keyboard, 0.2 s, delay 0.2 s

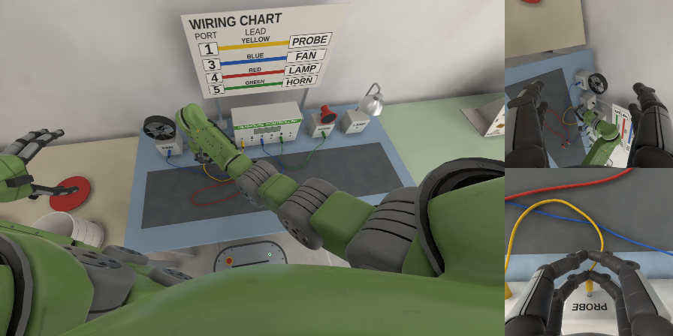R -192 724 420, 0 100 1, -99 0 -15, 0, tips 18 -7 145, 18 6 144, -18 6 145, -18 -6 145. L -487 426 233, 1 70 71, 4 -71 70, 126, tips 18 74 147, 18 -74 147, -18 -74 147, -18 74 147. Base. Head -9 63. Camera 775, 0 89 46, 100 0 0

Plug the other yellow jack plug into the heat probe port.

R> f2 s2 z24 thumb 0 -7 1 index 0 8 1 middle 0 7 1 ring 0 -9 1
